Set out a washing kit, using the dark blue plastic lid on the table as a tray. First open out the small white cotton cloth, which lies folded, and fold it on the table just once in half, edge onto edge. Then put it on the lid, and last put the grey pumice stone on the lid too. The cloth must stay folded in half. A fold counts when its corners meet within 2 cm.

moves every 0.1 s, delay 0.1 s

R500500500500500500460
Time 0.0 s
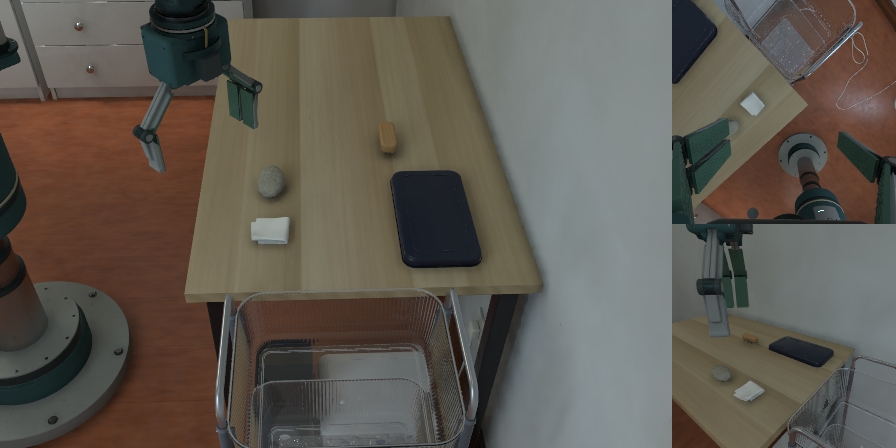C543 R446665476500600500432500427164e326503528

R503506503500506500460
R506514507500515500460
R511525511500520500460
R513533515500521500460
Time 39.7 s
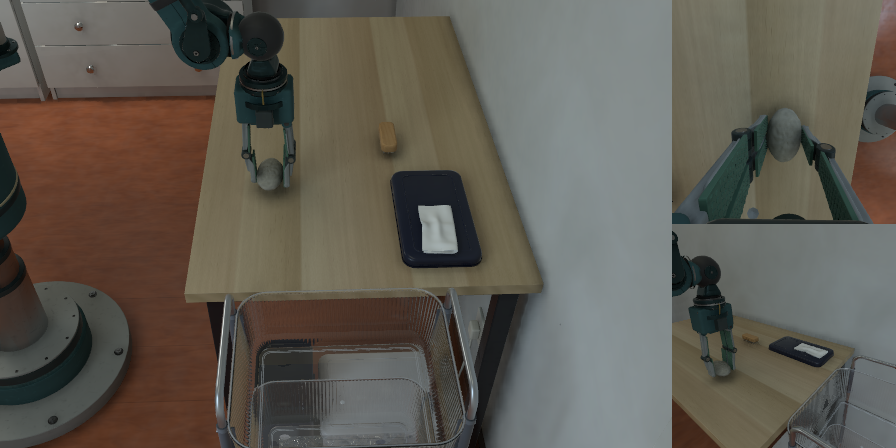C543 R466721531500600500400500497055e375526539

R538479497
R549489496
R554497496
R556501496
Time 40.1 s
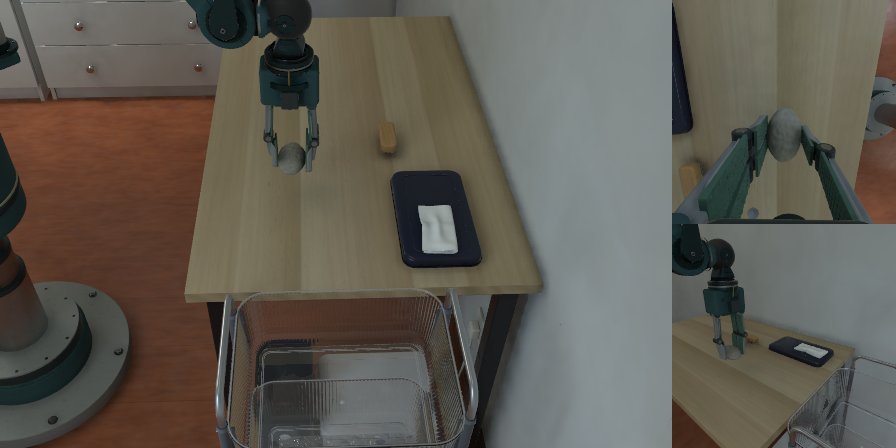C543 R481712530498600500400498497055e375526539

R556500496
R556500496
R556501496
R556501496
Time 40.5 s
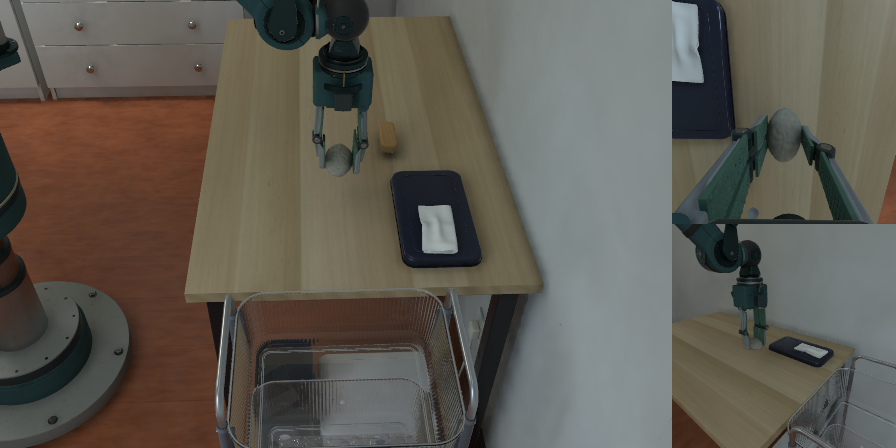C543 R505711528498600500400498497055e387537538

R556501496
R556501496
R555502496
R550505497
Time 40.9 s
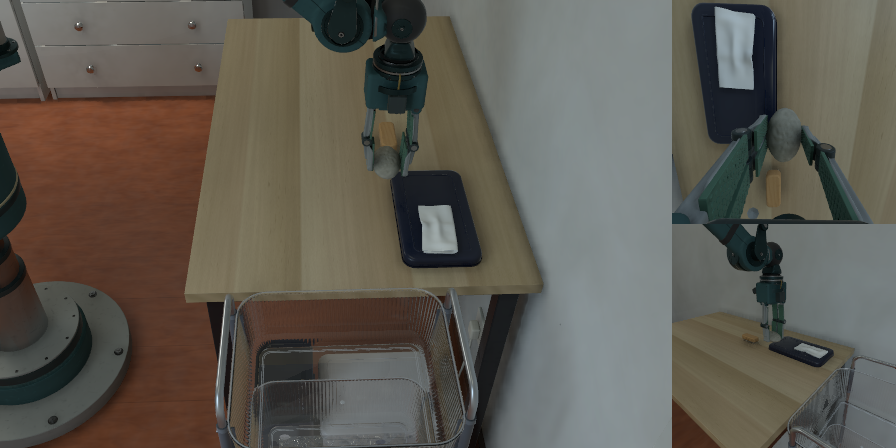C543 R532711526497600500400497497055e403554537

R543510497
R529517498
R516521499
R507518499
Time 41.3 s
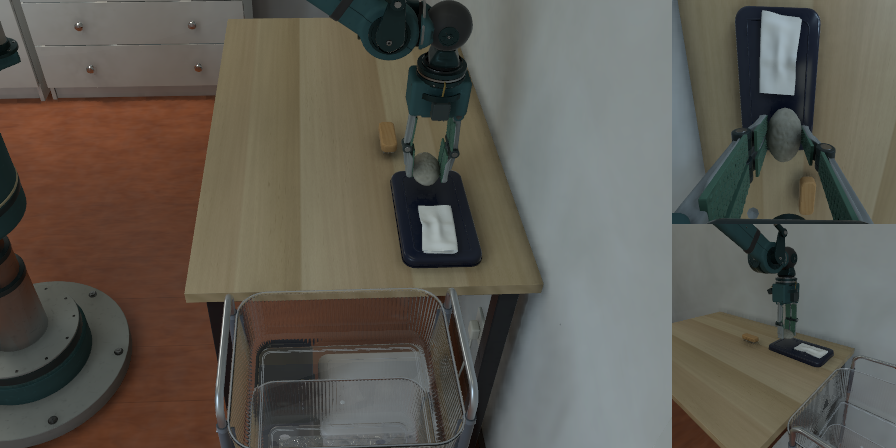C543 R547716525498600500400498497055e410564536

R503512499
R501506500
hold
hold
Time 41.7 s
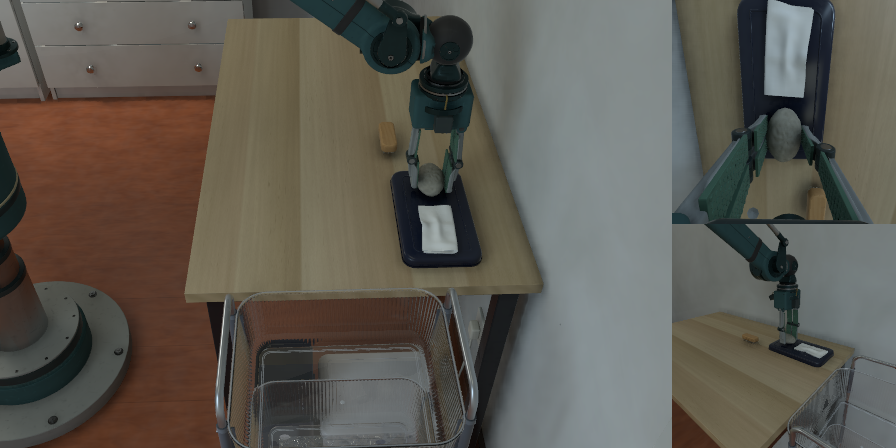C543 R549721525500600500400500497055e412567536

hold
R500503500
R500505500
R500506500
R500505500
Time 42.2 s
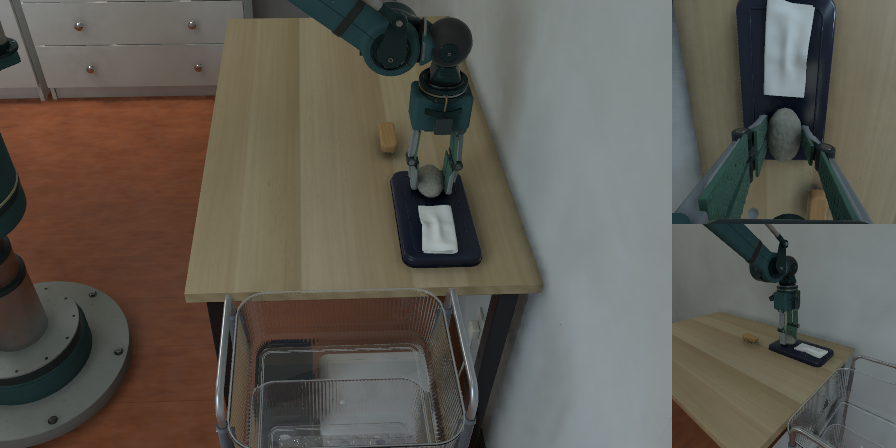C543 R549722525500600500400500497055e412568536

R500505500
R500500500
hold
hold
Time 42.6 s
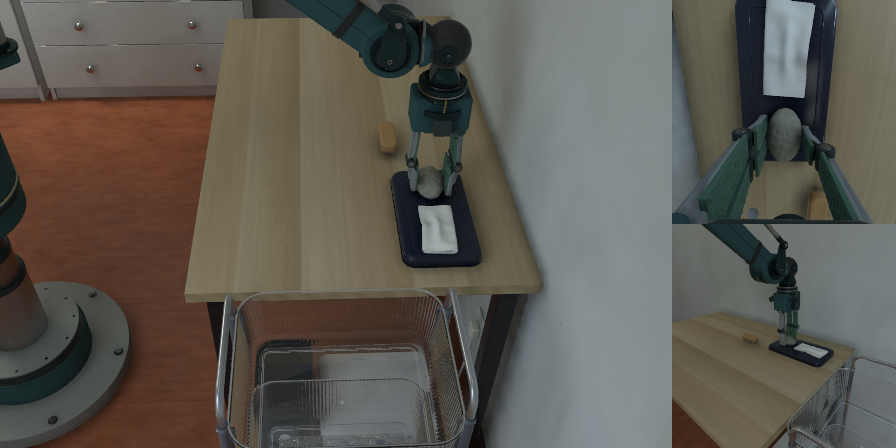C543 R549723525500600500400500497055e413568536

hold
hold
hold
R500500500500500500523
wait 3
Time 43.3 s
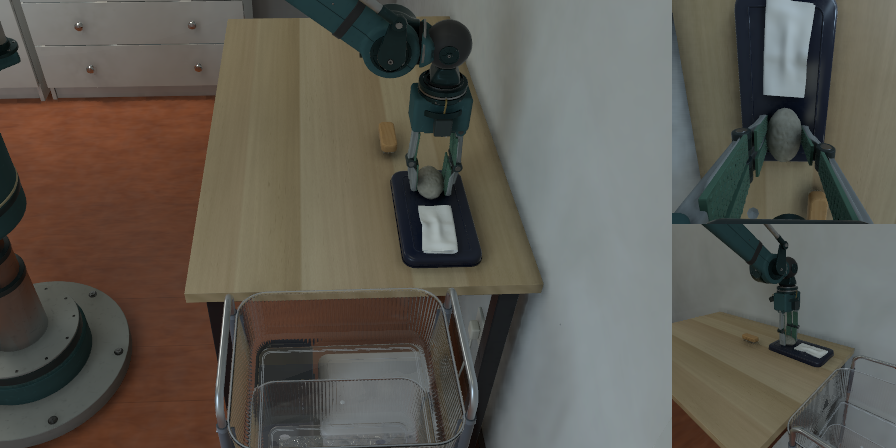C543 R549723525500600500400500497056e413568536

hold
hold
R500497500
R500490500
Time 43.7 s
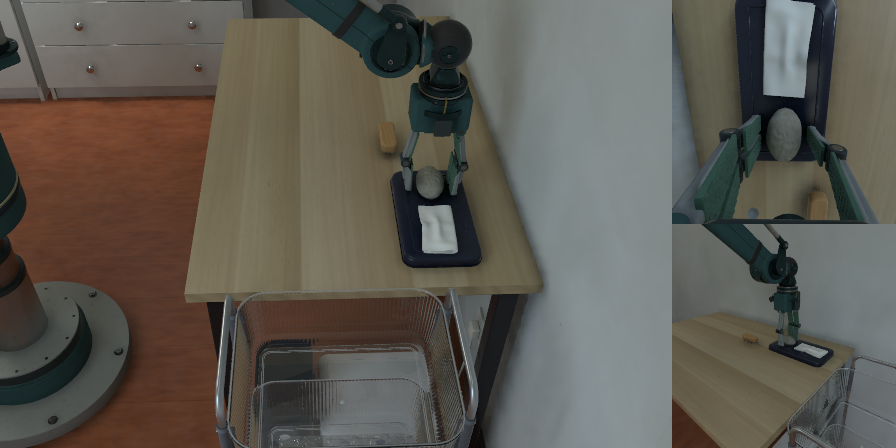C543 R549723525500600500400500497078e413568536

R500482500
R499475500
R496470500
R489465501
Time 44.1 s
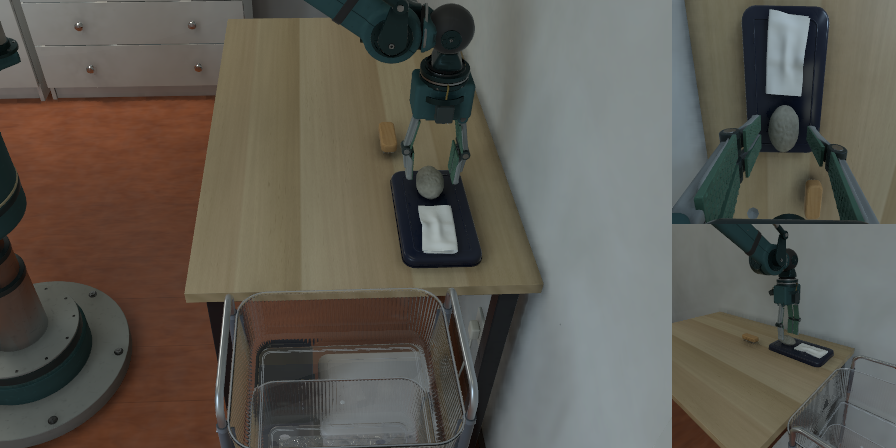C543 R548712525500600500400500497078e409562536

R483466502
R479471502
R479477502
R481482501
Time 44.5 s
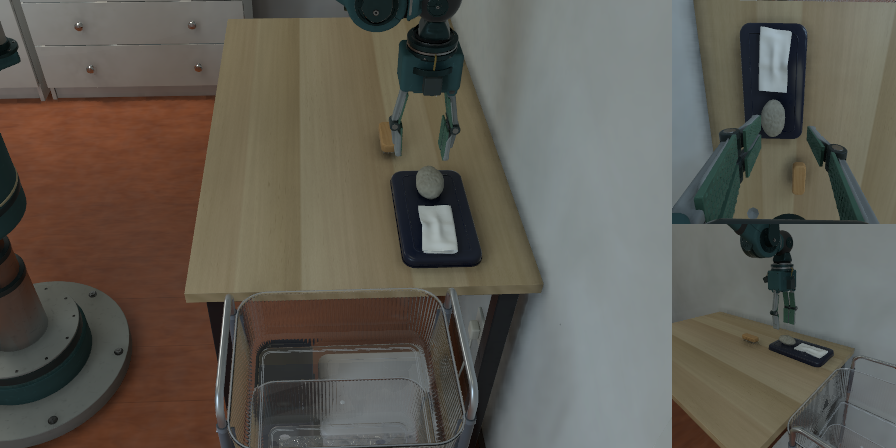C543 R540699526501600500400501497078e399549537

R487488501
hold
R499499500
R500500500
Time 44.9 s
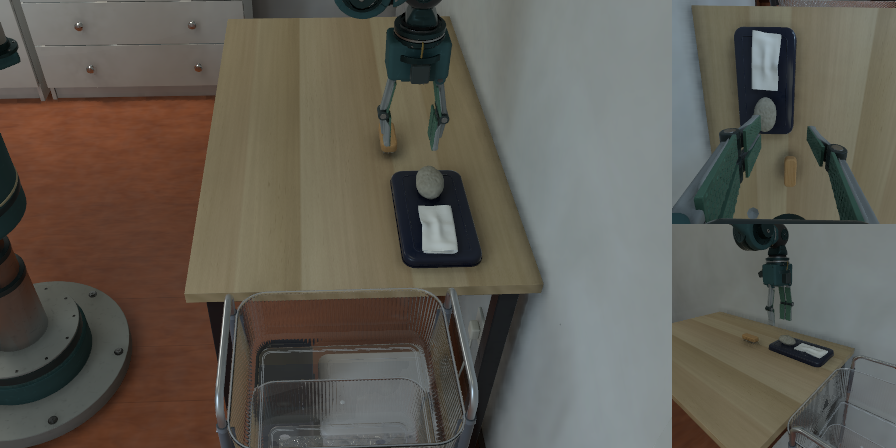C543 R537696526501600500400501497078e396546537

hold
hold
hold
hold
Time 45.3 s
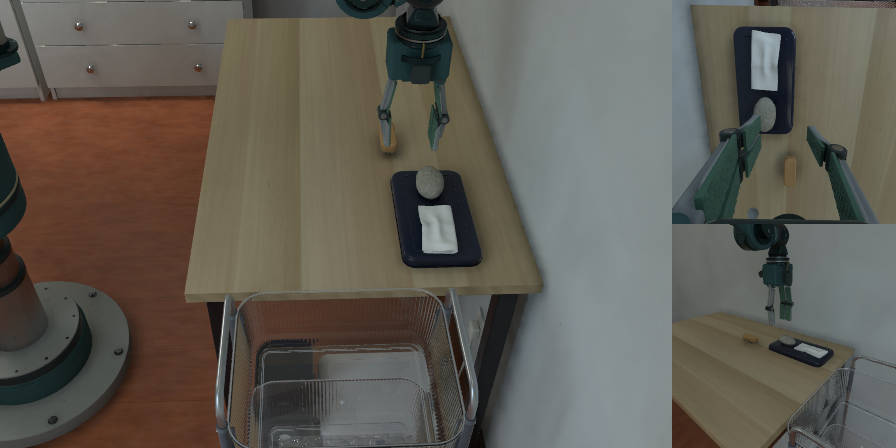C543 R536696526500600500400500497078e397546537

hold
hold
hold
hold
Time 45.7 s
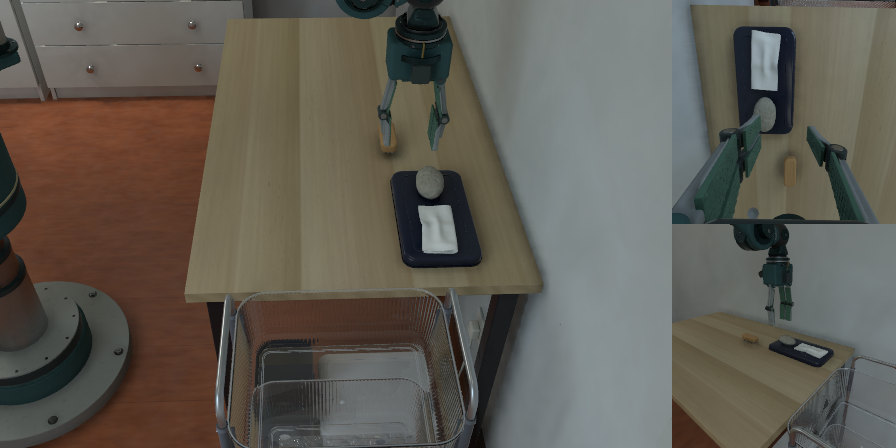C543 R536696526500600500400500497078e397546537

hold
hold
hold
hold
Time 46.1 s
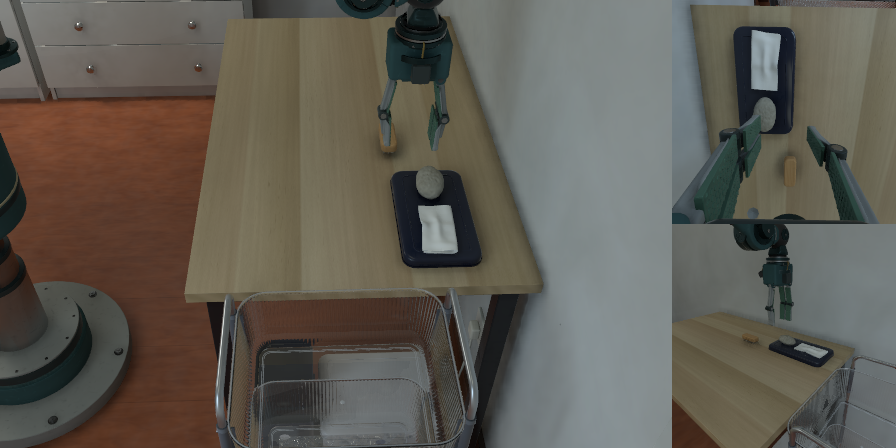C543 R536696526500600500400500497078e397546537

done
